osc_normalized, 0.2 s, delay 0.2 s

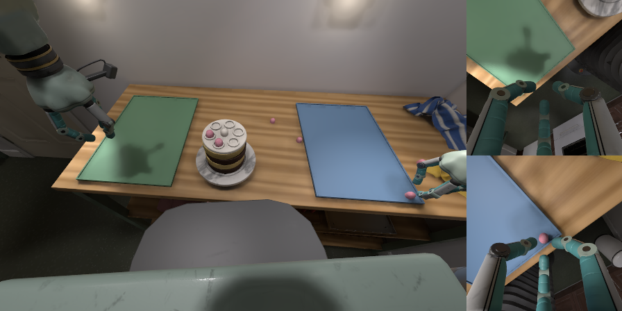R 275 -561 65, 0 0 -100, -99 -17 0, 28, tips 0 -22 147, 20 11 146, -19 11 147. L 401 300 213, 0 0 -100, -35 -94 0, 32, tips 0 24 147, 21 -12 146, -21 -12 147. Base. Camera 97 -5 511, 58 -3 -81, -5 -100 0

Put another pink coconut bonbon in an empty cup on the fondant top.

[0.000, 0.000, 0.000, 0.000, 0.000, 0.000, 0.60, 0.000, 0.000, 0.000, 0.000, 0.000, 0.000, 0.000, 0.000, 0.000, 0.000, 0.000, 0.000, 0.000, 0.000, 0.000, 0.56, 0.000, 0.000, 0.000, 0.000, 0.000, 0.000, 0.000, 0.000, 0.000, 0.000, 0.000, 0.000]
